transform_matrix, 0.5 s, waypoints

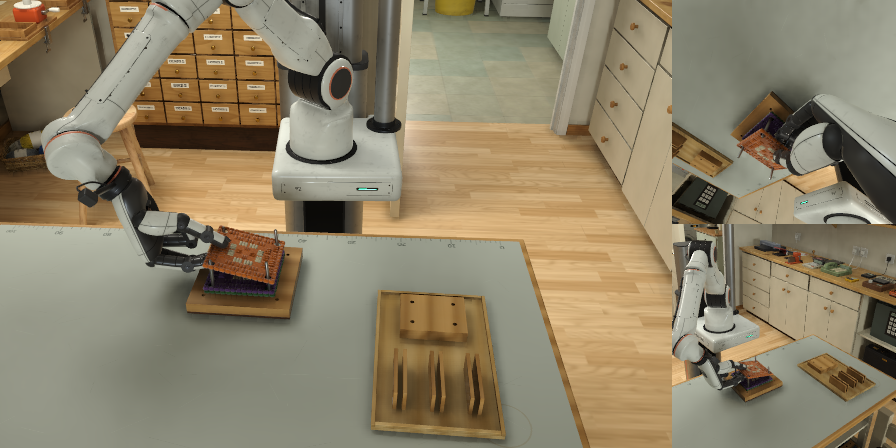R 519 -175 82, -4 97 -23, 2 -23 -97, 2, tips 22 54 176, 34 78 178, 9 78 178, -15 61 80, -31 59 73. Base. Camera 1461 37 772, -83 0 -56, 0 100 1
matrix: 0.999 0.020 -0.044 0.519 0.048 -0.226 0.973 -0.175 0.009 -0.974 -0.227 0.082; gripper: 0.002; thumb: 0.022 0.054 0.176; index: 0.034 0.078 0.178; middle: 0.009 0.078 0.178; ring: -0.015 0.061 0.080; little: -0.031 0.059 0.073
base: 0.000 0.000 0.000

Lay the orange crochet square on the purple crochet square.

matrix: 0.999 0.020 -0.045 0.519 0.048 -0.225 0.973 -0.175 0.009 -0.974 -0.226 0.082; gripper: 0.010; thumb: 0.022 0.050 0.177; index: 0.034 0.082 0.178; middle: 0.009 0.081 0.178; ring: -0.015 0.061 0.079
